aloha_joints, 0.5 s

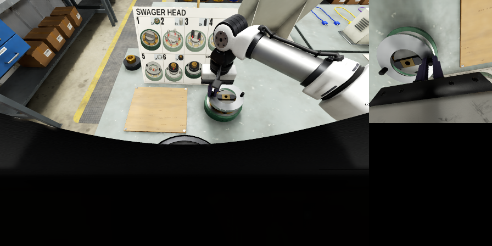R joints 87 107 -78 129 111 -88 46, 575 -115 85, 0 0 -100, 4 100 0, 12. Torso joints 520. Base. Head 0 63. Camera 233 0 483, 45 0 -89, 0 -100 0
[1.522, 1.872, -1.357, 2.256, 1.936, -1.538, 0.798, 0.11, 0.520, 0.000, 0.000, 0.000, -0.001, 1.099]

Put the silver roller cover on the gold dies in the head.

[1.519, 1.865, -1.374, 2.263, 1.917, -1.530, 0.804, 0.00, 0.520, 0.000, 0.000, 0.000, -0.001, 1.099]
